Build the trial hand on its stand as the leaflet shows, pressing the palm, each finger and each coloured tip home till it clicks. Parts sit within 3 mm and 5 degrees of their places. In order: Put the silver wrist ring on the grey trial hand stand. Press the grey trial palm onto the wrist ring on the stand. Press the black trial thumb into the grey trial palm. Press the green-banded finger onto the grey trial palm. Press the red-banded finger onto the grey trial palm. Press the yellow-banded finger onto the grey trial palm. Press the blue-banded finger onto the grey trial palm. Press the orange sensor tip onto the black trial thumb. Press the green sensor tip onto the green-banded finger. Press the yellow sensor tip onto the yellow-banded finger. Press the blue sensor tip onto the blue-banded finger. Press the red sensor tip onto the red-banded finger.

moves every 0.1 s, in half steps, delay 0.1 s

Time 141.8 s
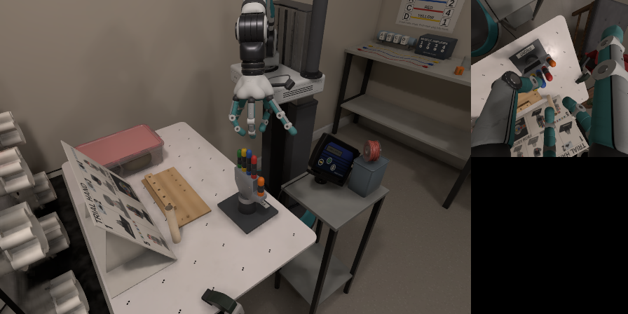C536 R509601424500595469430478432053t500464647i606466635m520528646r480528647l391465633e519499537

R507478566478500502500t500488500i504499496m507510500r493510500l497499497
R505488554490500502500t500488500i504498496m507510500r493510500l496499496
R502496530t500489500m507510500r493510500
R500498510500500500500t500489500i502499498m507510500r493510500
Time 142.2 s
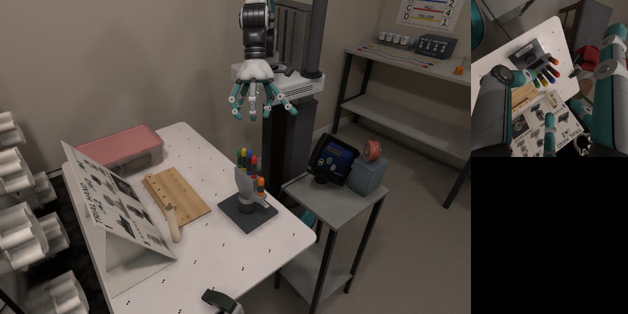C536 R510598435499591459430470435081t500450647i608465634m528539647r472539647l390465632e521496552

Rt500489500i504499496m507510500r492510500
Rt500488500m507510500r492510500
Rt500488500i506498494m507510500r493510500
Rt500489500i506498494m507510500r493510500
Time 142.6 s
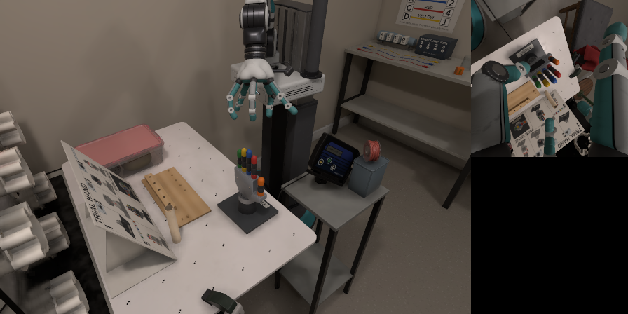C536 R510598435499591459430470435110t500436647i608465633m536550647r463551647l390465632e521496552

Rt500489500i506498494m507510500r493510500
Rt500489500i504499496m507510500r493510500
R498498502t500487500m507510500r493510500
Rt500488500i504499496m507510500r493510500
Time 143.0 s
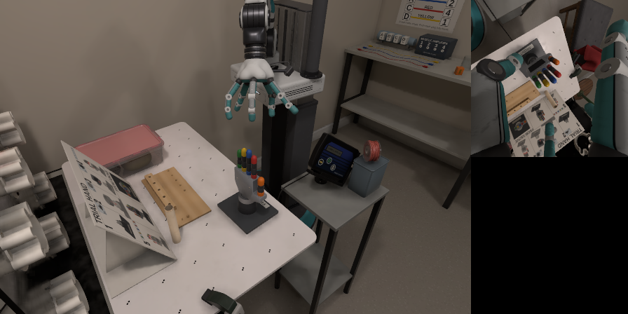C536 R510598435499591459430470435139t500421647i610464632m545562647r455562647l390465632e521496552

Rt500488499i504499496m507509499r493509499
Rt500493500m506507500r495507500
Rt500496500r497504500
hold
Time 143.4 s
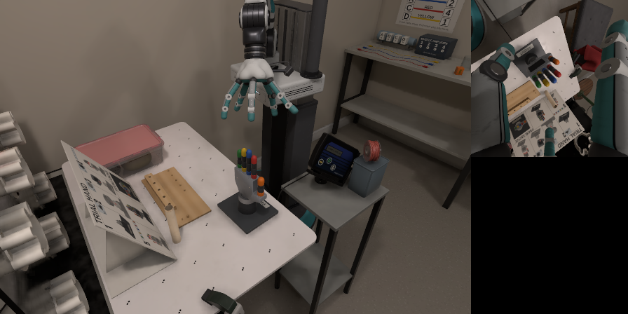C536 R510598435499591459430470435158t500410647i610465632m553573647r447573647l390465632e521496552

hold
hold
hold
hold
